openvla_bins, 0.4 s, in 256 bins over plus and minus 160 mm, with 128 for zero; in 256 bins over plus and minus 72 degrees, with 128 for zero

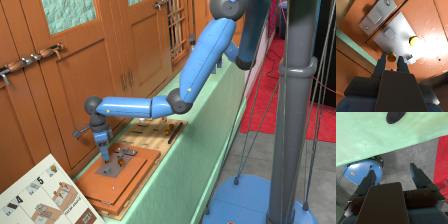R 292 -260 1833, 9 88 47, 47 -45 76, 94. L -255 173 1233, 9 88 47, 28 43 -86, 33. Base. Camera 791, -9 -88 -47

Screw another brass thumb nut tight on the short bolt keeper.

128 128 128 128 128 128 255 166 96 150 124 88 106 102 128 128 128
